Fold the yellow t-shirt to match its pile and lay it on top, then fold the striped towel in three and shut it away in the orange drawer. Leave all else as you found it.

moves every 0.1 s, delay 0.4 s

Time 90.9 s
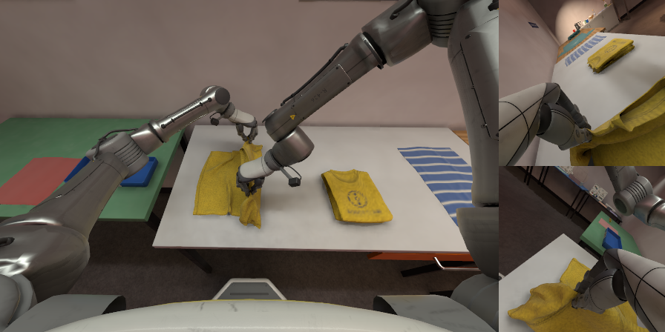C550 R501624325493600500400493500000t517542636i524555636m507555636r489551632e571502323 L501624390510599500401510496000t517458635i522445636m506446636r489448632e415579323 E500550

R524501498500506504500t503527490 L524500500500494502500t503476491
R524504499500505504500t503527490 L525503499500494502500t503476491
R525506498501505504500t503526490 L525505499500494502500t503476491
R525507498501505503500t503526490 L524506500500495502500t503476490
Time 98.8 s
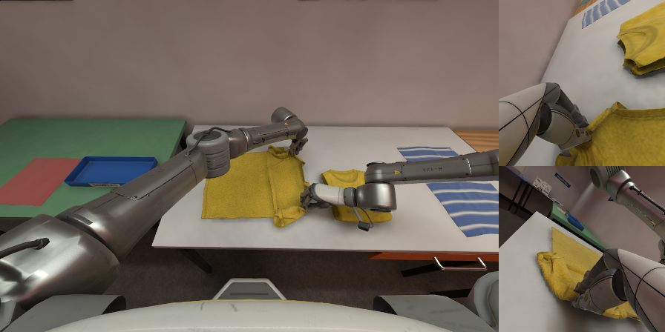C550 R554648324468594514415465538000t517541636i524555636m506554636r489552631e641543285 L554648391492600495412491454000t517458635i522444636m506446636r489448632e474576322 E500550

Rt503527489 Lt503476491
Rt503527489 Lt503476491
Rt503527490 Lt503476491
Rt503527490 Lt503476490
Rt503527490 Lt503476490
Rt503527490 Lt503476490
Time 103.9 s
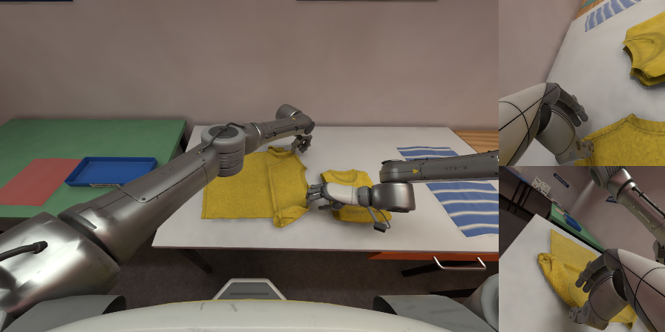C550 R561641322468594515415465539033t514526634i525576635m507575635r489576631e643535280 L558644393493600496412492453033t515474634i525425635m506424635r489424632e481570321 E500550

R501481504499501499500i500501500r500501500 L473466491502491497500m500499500
R501483504t500498500i500502500m500502500r500502500 L467467490501491497500t500502500i500498500m500498500r500499500
R501484504500501499500i500501500m500501500r500501500 L461469489501491498500i500499500
R501486504500501499500t500498500i500502500m500501500r500501500 L458472488501491498500t500502500i500499500m500498500r500498500
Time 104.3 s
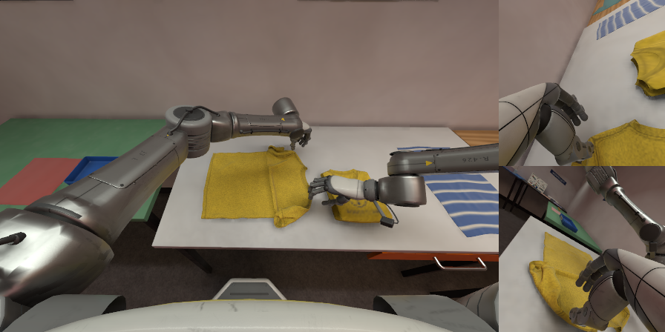C550 R561632322470594515416466542036t514524634i525577635m507577635r489578631e643526277 L555632391500600501416500445037t514476634i525423635m506423635r489422632e461563330 E500550

R501487503499501499500r500501500 L456475487501491498500i500499500m500499500e453490498
R501488503499501499500m500502500 L456479487500491498500m500499500r500498500
R500489503500501498500t500499500r500501500 L457483488500491499500t500501500i500499500
R500490503i500501500r500501500 L459487488500492499500i500499500m500499500
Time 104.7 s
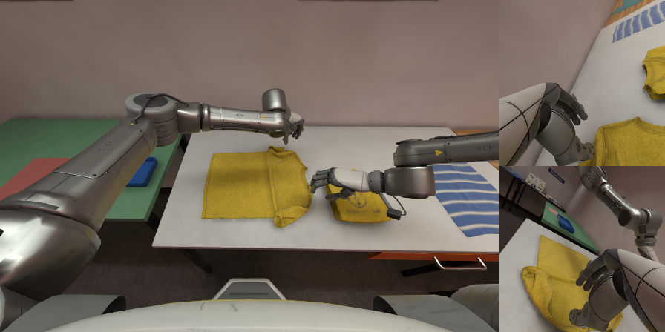C550 R562626324471595515416467543040t514523634i525579635m507579635r489579631e642519276 L545620388503600504423505436040t514477634i525421635m506421635r489421632e440557333 E500550

R499490502t500499500 L460489488500493500500
R499490502500501500500r500501500 L459491488500493501500t500501500i500499500
R499490502 L460491487500493501500e467491489
R499491501t500499500r500501500 L460491487499494500500m500499500r500499500e466490487
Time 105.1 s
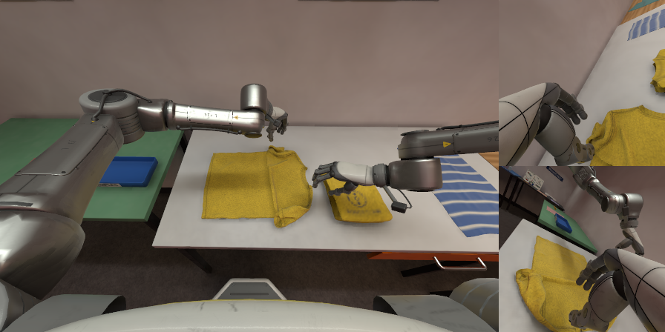C550 R563620326473595515416469545043t514521634i525580635m507581635r488581631e641513275 L525610383506600507434509425042t514479634i525420635m507420635r489419632e421555331 E500550

R499491501 L459491487499494500500
R499491501i500501500m500501500 L457492487499493501500t500501500i500499500
R499491502500501500500 L457493487500493501500
R499491502t500499500r500501500 L457493486500494500500r500499500
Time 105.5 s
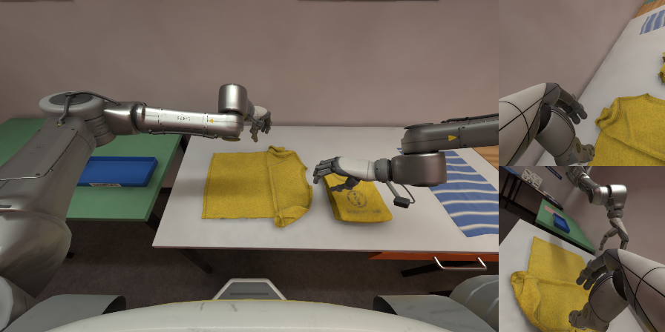C550 R564616327473595515417469546044t514521634i525581635m507581635r488582631e640510274 L509606378506599508442510419044t514479634i525419635m507419635r489419632e406553327 E500550

R499492501 L457494486499494500500
R499492501i500501500m500501500 L456494486499494501500t500501500m500499500e470490478
R499493501 L456495486499493501500e470489476
R500493501500501500500t500499500 L456495485500493500500i500499500e469491473
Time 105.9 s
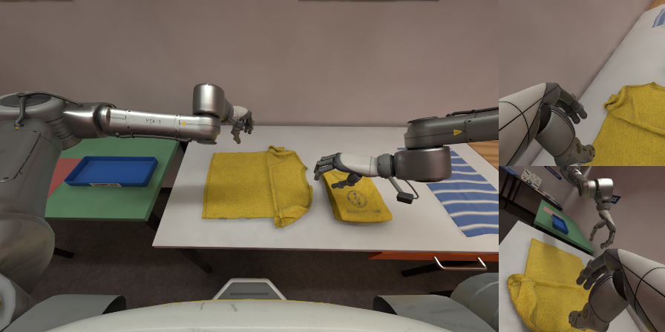C550 R564613328473595515417469546045t514520634i525582635m507582635r488582631e639507274 L492603372505600508450510414046t514480634i525418635m507418635r489418632e391551319 E500550

R500494500 L455496484500494500500e469490468
R499494500r500501500 L455495484500494501500t500501500r500499500
R499495500 L455497484499494501500
R499496500i500501500m500501500 L457498485499494500500m500499500
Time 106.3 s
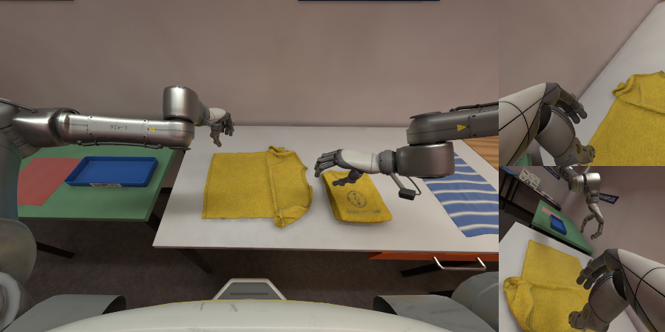C550 R564610329473595515417469547047t513519634i525583635m507583635r488583631e638504274 L475601367504600508458509410047t513481634i525418635m507417636r489417632e377548309 E500550

R500497500500501499500 L461499486499494500500
R500498500 L467499487500495501500
R500498499 L475499490500497501500
L484499494500498500500
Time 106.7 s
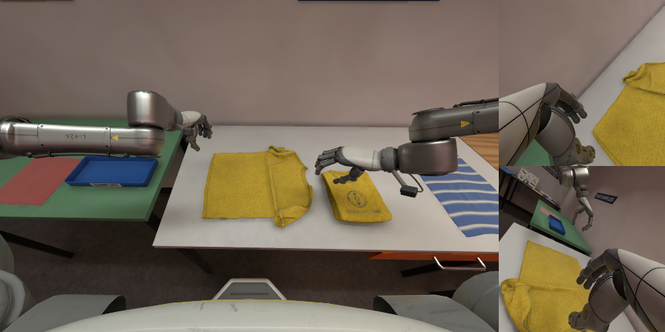C550 R564608330473595515418469548048t513519634i525583635m507583635r488584631e638503273 L456599361503600509466510406048t513481634i525417635m507417636r489416632e364544295 E500550

hold
hold
hold
hold
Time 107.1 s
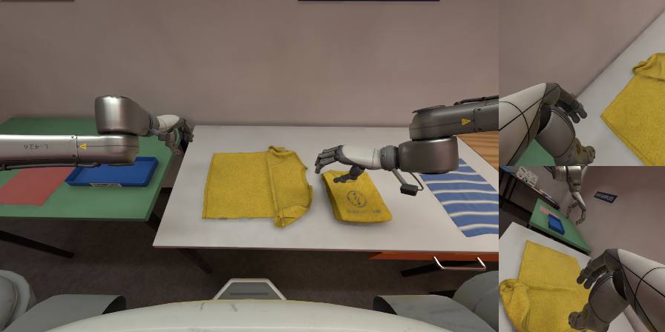C550 R564607330474595515418470548049t513519634i525584635m507584635r488584631e637502273 L442599356503600509473510404049t513482634i525417635m507416636r489416632e357540283 E500550

hold
hold
R500499499 L500500499
hold
